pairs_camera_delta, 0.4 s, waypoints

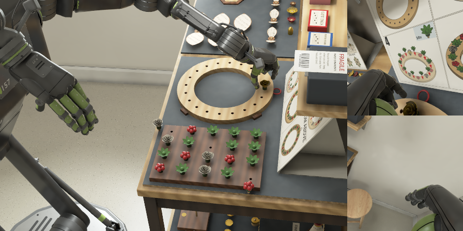R -204 -4 1092, 9 73 68, 90 23 -37, 96, tips 15 -12 123, 21 106 124, 4 106 125, -13 107 122, -28 104 102. L 282 -108 1780, 13 71 70, -83 47 -31, 31, tips 15 -15 124, 15 -78 125, 7 -44 74, -10 -41 65, -22 -39 59. Base. Camera 1217, -9 -73 -68

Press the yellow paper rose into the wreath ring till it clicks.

R: position x=+0 y=+0 z=+0 rotation rx=+0.0 ry=+0.0 rz=-0.1 | L: position x=-25 y=+4 z=-18 rotation rx=+0.0 ry=-0.1 rz=+0.0 grip=+1 thumb thumb_x=+0 thumb_y=+0 thumb_z=+0 index index_x=+0 index_y=+0 index_z=+0 middle middle_x=+0 middle_y=+0 middle_z=-1 ring ring_x=+0 ring_y=+0 ring_z=+1 little little_x=+0 little_y=+0 little_z=+0 | base forward=+0 left=+0 turn_left=+0.0
